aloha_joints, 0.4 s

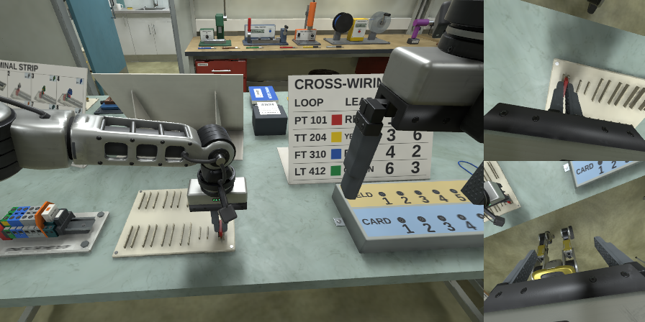R joints 100 42 -61 121 -62 115 -92, 305 -153 307, 0 0 -100, 0 -100 0, 110. L joints 90 23 -106 90 -91 74 74, 457 70 37, 1 0 -100, -11 99 0, 6. Torso joints 429. Base. Camera 127 5 466, 80 5 -60, 6 -100 0
[1.568, 0.394, -1.852, 1.575, -1.580, 1.288, 1.296, 0.05, 1.753, 0.733, -1.064, 2.117, -1.090, 2.012, -1.611, 1.00, 0.429, 0.000, 0.000, 0.000]

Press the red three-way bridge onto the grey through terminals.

[1.606, 0.408, -1.828, 1.598, -1.550, 1.326, 1.296, 0.00, 1.754, 0.733, -1.064, 2.118, -1.089, 2.012, -1.610, 1.00, 0.429, 0.000, 0.000, 0.000]
